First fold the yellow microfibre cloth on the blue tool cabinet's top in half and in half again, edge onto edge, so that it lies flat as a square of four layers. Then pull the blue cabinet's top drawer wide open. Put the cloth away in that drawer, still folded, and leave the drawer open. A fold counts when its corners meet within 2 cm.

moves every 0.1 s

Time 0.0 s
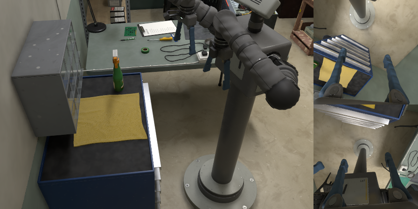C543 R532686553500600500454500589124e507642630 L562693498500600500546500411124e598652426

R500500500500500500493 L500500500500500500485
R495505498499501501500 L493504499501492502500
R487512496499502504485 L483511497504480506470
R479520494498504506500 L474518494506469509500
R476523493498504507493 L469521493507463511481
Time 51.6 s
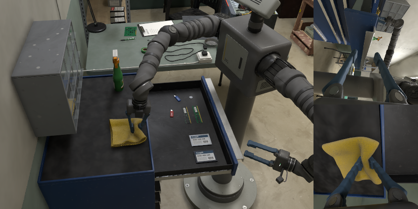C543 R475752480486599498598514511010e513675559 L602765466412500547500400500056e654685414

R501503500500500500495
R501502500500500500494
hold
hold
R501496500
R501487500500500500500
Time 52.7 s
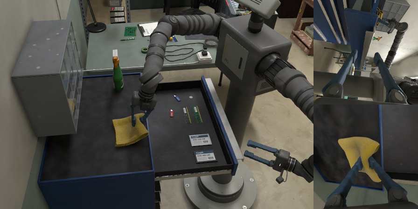C543 R477741480473596496595528511010e513665563 L602765466412500547500400500056e654685414

hold
hold
hold
R519501503500500506500
R538503505499500512500
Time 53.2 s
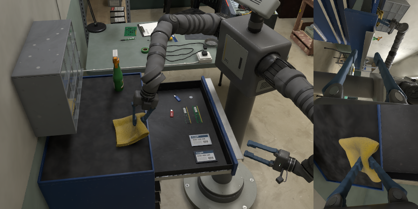C543 R480741480470595496595530511010e513664563 L601765466412500547500400500056e654685414

R551506506498500516500
R551510506498500516500
R546518506499500513500
R542526505499500510500
R536533505500500508500
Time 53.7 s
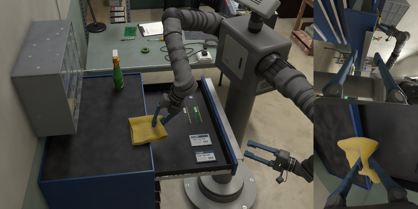C543 R500748483451587494587549510009e517655562 L602765466412500547500400500056e654685414

R531538504500500506500
R524538503500500505500
R517536502499500505500e504521484
R512533501499500505500e500526488
R512531501499500505500e497530490
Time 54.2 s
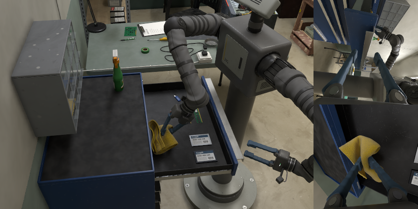C543 R508763484445584494583555510009e520663555 L602765466412500547500400500056e654685414

R516529502e498529490
R522526503499500504500e503523488
R531522504
R535518504500500503500
R527512503
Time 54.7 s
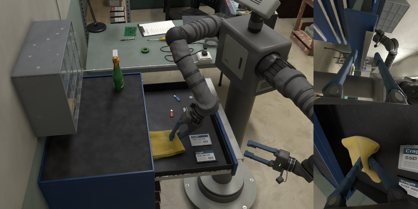C543 R520773485442581493581558510009e522672550 L602765466412500547500400500056e654685414

R516507502e504508494
hold
hold
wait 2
R500500500500500500517
R501499500500500500531
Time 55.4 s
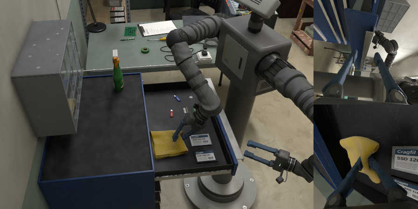C543 R522774486442581493581558510009e522674548 L602765466412500547500400500056e654685414

hold
R501498500500500501500
R501498500
R502497500
R506493501
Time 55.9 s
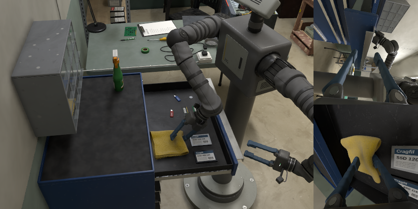C543 R523773486442581493580559510040e523674548 L602765466412500547500400500056e654685414

R511488501
R516480502
R517474502
R515468502
R512465502
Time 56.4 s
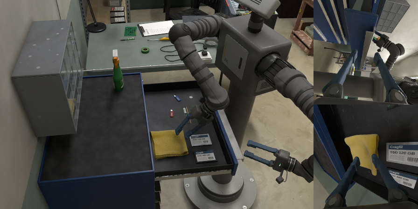C543 R529764486442581493580559510040e525667548 L602765466412500547500400500056e654685414

R509460501
R507456501
R506451500
R505447500
R503443500
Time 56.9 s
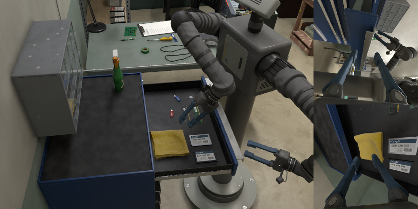C543 R532744487442581493580559510040e527654552 L602765466412500547500400500056e654685414

R503444500
R502459501
R501477500
R500491500
hold
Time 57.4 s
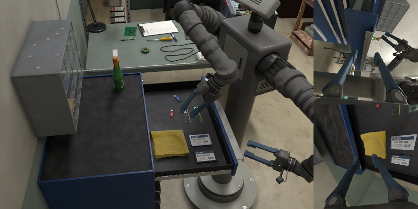C543 R532730487442581493580559510040e529645556 L602765466412500547500400500056e654685414

hold
hold
hold
hold
hold
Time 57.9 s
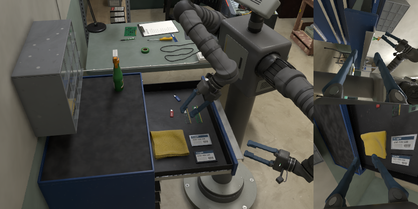C543 R532730487442581493580559510040e530645556 L602765466412500547500400500056e654685414

hold
hold
hold
hold
hold
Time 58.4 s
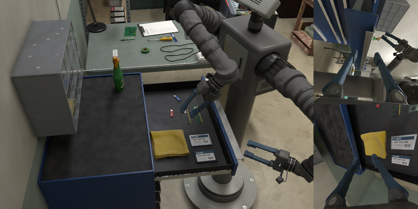C543 R532730487442581493580559510040e530645556 L602765466412500547500400500056e654685414

done
